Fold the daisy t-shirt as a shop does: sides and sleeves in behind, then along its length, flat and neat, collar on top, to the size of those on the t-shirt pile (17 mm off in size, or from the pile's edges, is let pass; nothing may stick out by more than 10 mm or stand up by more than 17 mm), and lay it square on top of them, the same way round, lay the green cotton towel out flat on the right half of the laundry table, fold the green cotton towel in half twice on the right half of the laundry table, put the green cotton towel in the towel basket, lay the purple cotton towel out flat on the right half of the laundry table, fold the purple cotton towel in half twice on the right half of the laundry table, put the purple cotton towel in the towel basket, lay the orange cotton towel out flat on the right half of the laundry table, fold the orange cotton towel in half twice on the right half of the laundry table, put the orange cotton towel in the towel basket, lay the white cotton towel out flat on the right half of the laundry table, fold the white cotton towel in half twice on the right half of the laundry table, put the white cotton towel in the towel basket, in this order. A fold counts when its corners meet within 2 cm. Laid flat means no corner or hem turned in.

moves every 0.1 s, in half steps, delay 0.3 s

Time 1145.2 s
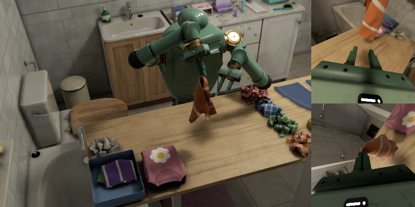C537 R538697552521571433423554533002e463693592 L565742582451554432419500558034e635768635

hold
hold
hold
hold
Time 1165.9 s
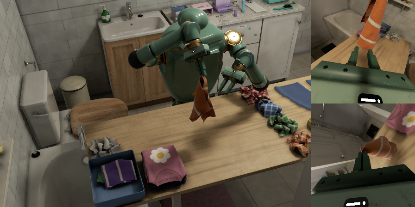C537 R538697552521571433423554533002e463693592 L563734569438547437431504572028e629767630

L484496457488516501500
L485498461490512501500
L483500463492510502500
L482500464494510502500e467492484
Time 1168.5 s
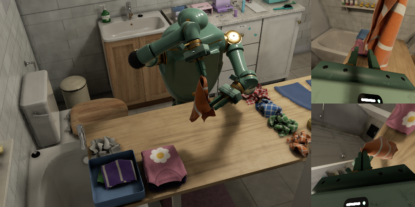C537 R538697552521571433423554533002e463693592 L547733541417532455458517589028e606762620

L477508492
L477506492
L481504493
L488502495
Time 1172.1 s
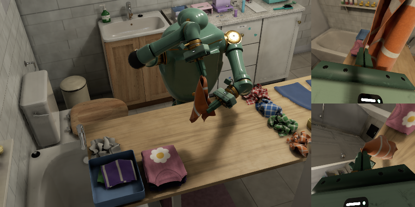C537 R538697552521571433423554533002e463693592 L540736538417533455458517589002e601761619

hold
hold
hold
hold
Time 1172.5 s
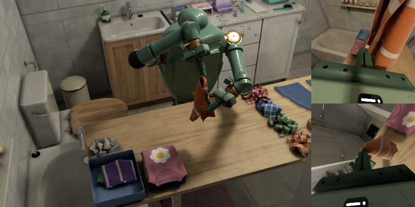C537 R538697552521571433423554533002e463693592 L540736538417533455458517589002e601761619

hold
hold
hold
hold
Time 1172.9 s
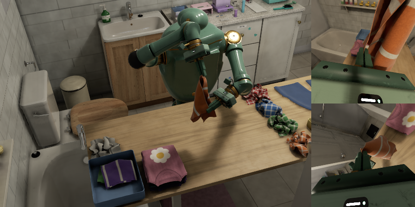C537 R538697552521571433423554533002e463693592 L540736538417533455458517589002e601761619

hold
hold
hold
R499500498497494505500 L508500500499500496500
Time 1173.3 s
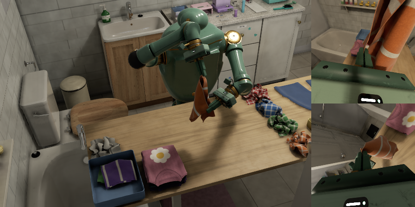C537 R538697552521571433423554533002e463693592 L540736538417533455458517589002e601761619

R499500496497486511500 L516500500498498492500
R498502492494480516500 L523498500496498487500
R497502488491476519500e501526487 L527494499495498483500
R495502489491474521500 L529494498495498483500
R495504489491472521500 L529496498495496483500
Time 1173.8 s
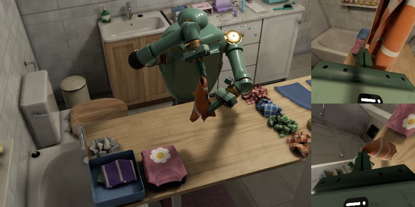C537 R537697552522571433419552528002e463694592 L542736538418535454458519589002e603760619

R495506489491472521500 L527496499495496483500
R493506490491472521500 L529496498497498482500
R495506489491474521500 L527496501497498482500e509488495
R497508490491474521500 L527494501495496481500e510490497
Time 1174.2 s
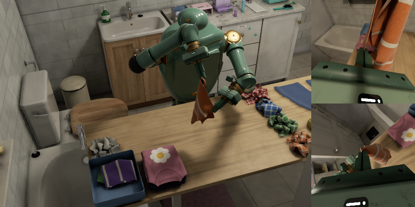C537 R537698549524570433409540509002e463698590 L547735537424543451459527587002e606757618

R497508490492472523500 L525496501495496481500
R495508491489472522500 L525496501495498483500
R495508491489474522500 L525496501495498483500
R497508490489474522500 L527494501495496483500
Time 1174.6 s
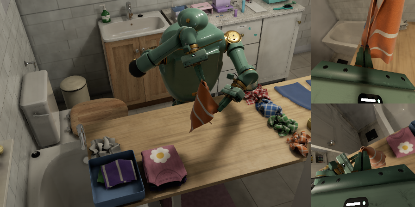C537 R536700546527570434404525488002e462703588 L553735537431551448461535585002e609754617

R500510492487474520500 L529494500495496483500
R502512491487474520500 L527492501495498483500
R499514490487474520500 L527492501497498480500
R499516490487474520500 L527492501497496480500
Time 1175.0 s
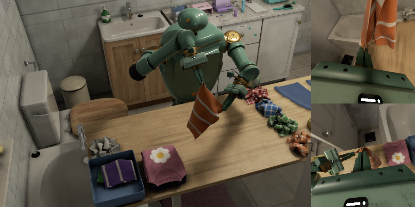C537 R535702544528570435406507467002e462707587 L559734537439557445465543583002e612751617

R499518490488474522500e504534493 L525492499495496483500
R501518489488474522500 L522490498495498483500
R503520487487474520500 L524490497495498481500
R503520487487474520500 L524492497495496481500
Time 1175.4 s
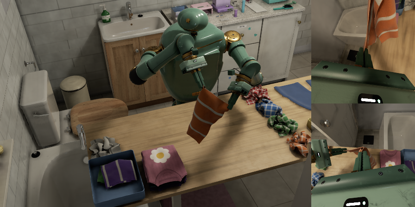C537 R535705541531569434415489449002e462713585 L565733536449563441469550581002e615748616

R501518487487474520500 L522492498495496483500
R503518489487472520500 L523490500495496483500
R504518491487474520500 L521490500495498483500
R506518490485474521500 L518490499495498483500
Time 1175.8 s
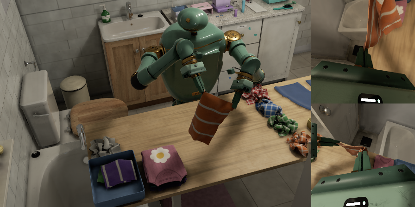C537 R535709538533568434429472436002e463719584 L570731535459567438475557578002e617744616

R506520492485474519500 L520490498495496483500
R506520492485474519500 L518490499495496483500
R506520492485474519500 L516490498495498483500
R507522494485474521500 L518490497495498483500
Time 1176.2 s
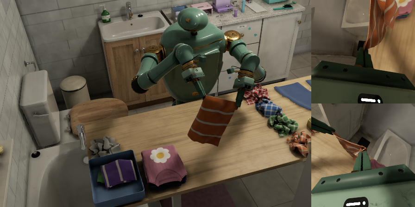C537 R536714536536567434448455427002e463725584 L575729535469569435481563576002e618741616

R507522494485474519500 L516490500495496483500
R506522492485474519500 L515490500495496483500
R506522492485474519500e506528500 L514490498496498485500
R508520492486474518500 L514490498496498485500
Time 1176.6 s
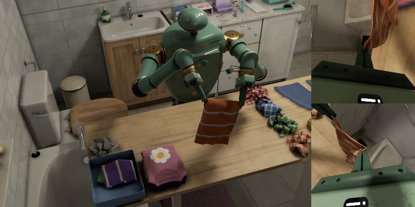C537 R537718534539565435471441424002e463730584 L579728534479570432487567573002e619739616

R509516493490480515500 L510492499496498487500
R507512496491486511500 L506492500497498490500
hold
L501498502499500498500
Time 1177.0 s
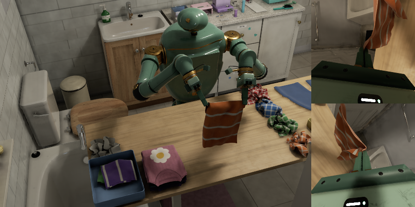C537 R539723532542564436494431428002e464736584 L582726534489570429494571570002e620736616

hold
hold
hold
hold
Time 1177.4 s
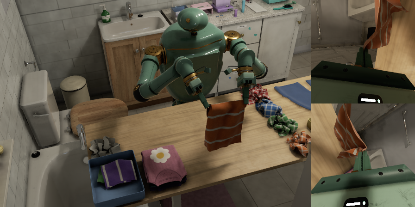C537 R540725531543563436502428431002e464738584 L583725533493569428497572570002e619736616

hold
hold
hold
hold
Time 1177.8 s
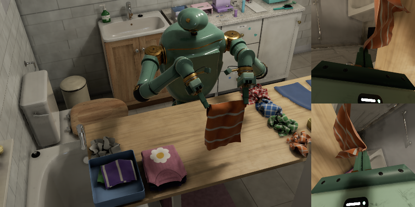C537 R540725531543563436502428431002e464738584 L583725533493569428497572570002e619736616

R499498502501498502500
hold
R501498502500500500500
hold
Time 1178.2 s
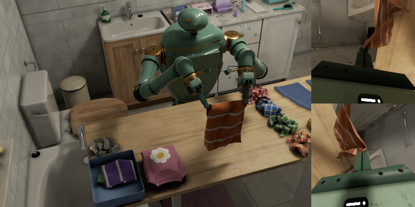C537 R540725531543563436502428431002e464738584 L583725533493569428497572570002e619736616

hold
hold
hold
hold
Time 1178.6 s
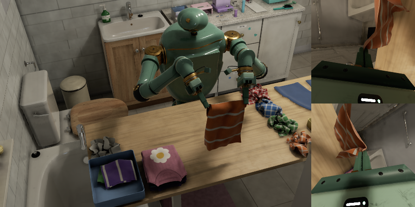C537 R540725531543564436503428430002e464737584 L583725533493569428497572570002e619736616

R496498501500500500509
R492498502
R492498502
R494500502
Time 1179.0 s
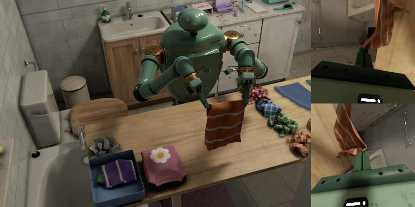C537 R540725531543564436503428430002e464737584 L583725533493569428497572570002e619736616

R494500502
R492498500
R492498500
R494498500
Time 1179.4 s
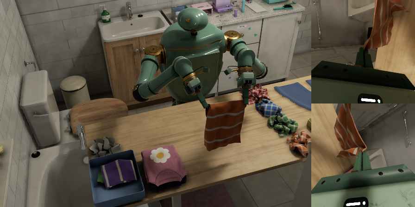C537 R538725531543564436503428430003e463737584 L583725533493569428497572570002e619736616

R494498502
R493498504
R493498504
R494498502
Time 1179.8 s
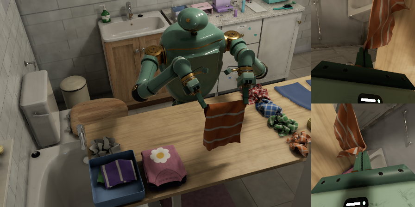C537 R537725531543564436503428430003e462738584 L583725533493569428497572570002e619736616

R494500500
R494500500
R494498500
R494498502
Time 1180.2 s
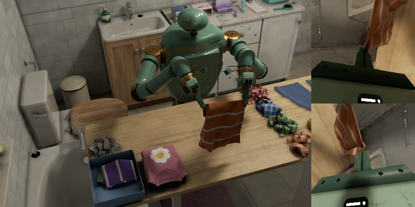C537 R536725531543564436503428430003e461738585 L583725533493569428497572570002e619736616

hold
hold
R498498501
hold
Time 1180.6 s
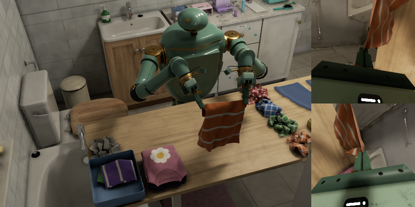C537 R534725531543564436503428430003e460738585 L583725533493569428497572570002e619736616

hold
hold
hold
hold
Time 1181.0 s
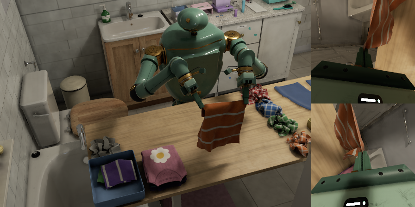C537 R534725531543564436503428430003e460738585 L583725533493569428497572570002e619736616

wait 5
R496500501
R494500502
R492498502
hold
R496498501
R496498499
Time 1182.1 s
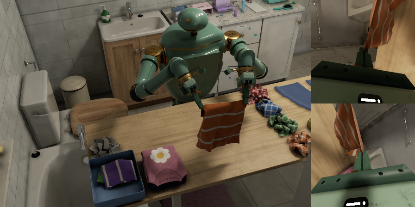C537 R534725531543564436503428430003e459738585 L583725533493569428497572570002e619736616

R494498500
R492498502
R493498504
R494498502
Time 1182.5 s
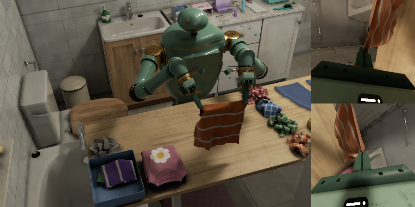C537 R533725531543564436503428430003e458738585 L583725533493569428497572570002e619736616

R494498500
hold
hold
hold
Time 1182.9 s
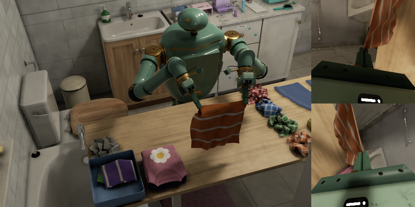C537 R532725531544564436503428430002e457738586 L582725533493569428497572570002e619736616

hold
hold
hold
hold
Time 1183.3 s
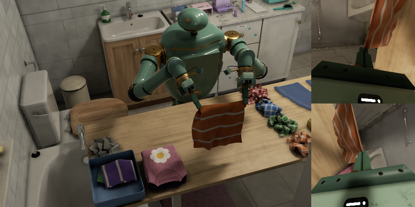C537 R531725531544564436503428430002e457738586 L582725533493569428497572570002e619736615

hold
hold
hold
hold
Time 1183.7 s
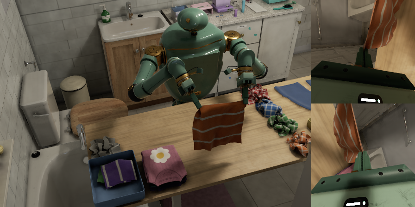C537 R531725531544564436503428430002e457738586 L582725533493569428497572570002e619736615

hold
hold
hold
hold
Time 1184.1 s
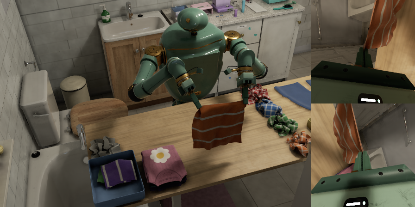C537 R531725531544564436503428430002e457738586 L582725533493569428497572570002e619736615

hold
hold
hold
hold
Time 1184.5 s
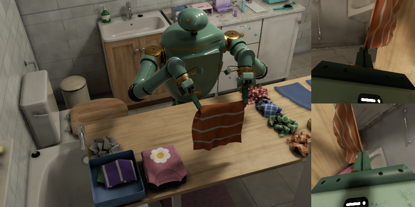C537 R531725531544564436503428430002e457738586 L582725533493569428497572570002e619736615

hold
hold
hold
hold
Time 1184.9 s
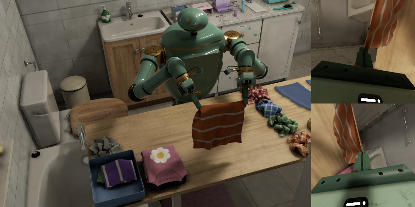C537 R531725531544564436503428430002e457738586 L582725533493569428497572570002e619736615

hold
hold
hold
hold
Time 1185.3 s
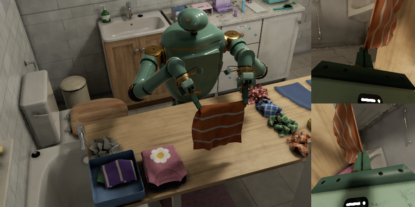C537 R531725531544564436503428430002e457738586 L582725533493569428497572570002e619736615

hold
R494498502
R492498500
R492500500
R492500502
R492498500
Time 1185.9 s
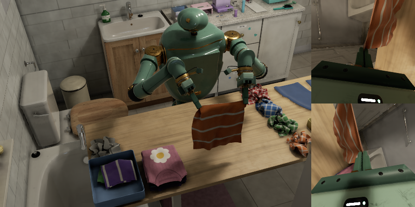C537 R531725531544564436503428430002e457738586 L582725533493569428497572570002e619736615

R492498500
R492498500
R492498500
R492500502
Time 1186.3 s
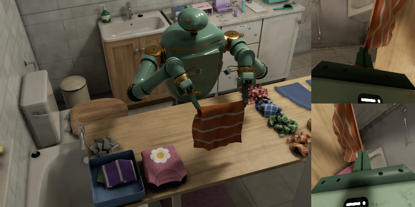C537 R530725531544564436503428430002e456738586 L582725533493569428497572570002e619736615

hold
hold
R501498502
hold
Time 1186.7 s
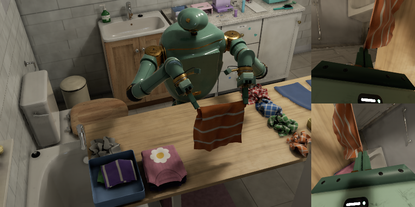C537 R528725531544564436503428430002e455738586 L583725533493569428497572570002e619736615

hold
hold
hold
hold
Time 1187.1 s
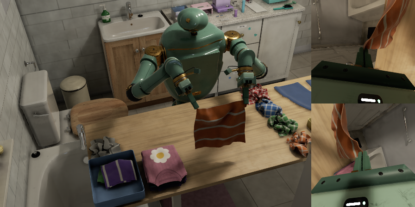C537 R528725531543564436503428430002e455738587 L583725533493569428497572570002e619736616

hold
hold
hold
hold
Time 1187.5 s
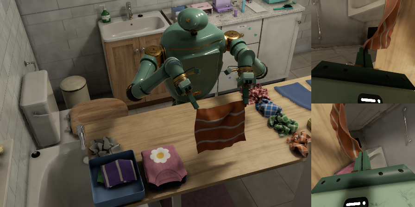C537 R528725531543564436503428430002e455738587 L583725533493569428497572570002e619736616

hold
hold
hold
hold
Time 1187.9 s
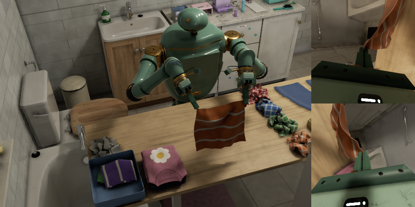C537 R528725531543564436503428430002e455738586 L583725533493569428497572570002e619736616

hold
hold
hold
hold
